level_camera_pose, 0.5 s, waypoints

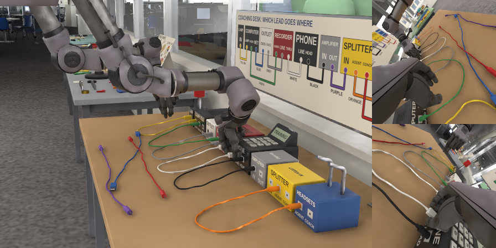R 139 445 1340, 18 98 7, -36 0 93, 26, tips 15 27 125, 22 67 125, 5 67 126, -11 40 65, -27 38 59. L -76 393 1639, 18 98 8, -40 0 92, 29, tips 15 -25 124, 22 -69 126, 5 -69 125, -11 -40 66, -27 -38 59. Base. Camera 1291, 0 26 97, 100 0 0
R535611585518598507464500593026t500500500i500500500m500500500r500500500l500500500 L481598660518598508460500592029t500500500i500500500m500500500r500500500l500500500 B500500500

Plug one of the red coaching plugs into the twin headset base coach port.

R533609584518598507463500593029t500498500i500502500m500502500r500500502l500500501 L480599660516598509454499589029r500500501l500500499
